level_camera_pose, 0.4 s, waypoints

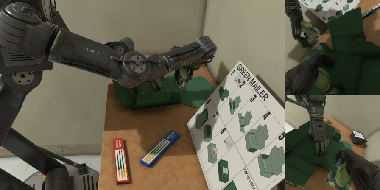R 157 536 936, -15 98 -14, -20 10 97, 14, tips 17 26 107, 17 67 108, 6 43 75, -10 40 66, -22 39 60. L 24 605 995, 1 100 0, -91 1 41, 78, tips 14 1 124, 21 -93 125, 4 -92 125, -12 -94 122, -28 -95 107. Base. Camera 1422, 1 52 85, 100 -2 0
R539634484485598486480510597014t500500500i500500500m500500500r500500500l500500500 L506651499501600500409501541078t500500500i500500500m500500500r500500500l500500500 B500500500

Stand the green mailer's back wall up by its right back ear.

R539647484485598486480511597014m500500499l500500499 L506653499500600500409500541078t501499500m500497502
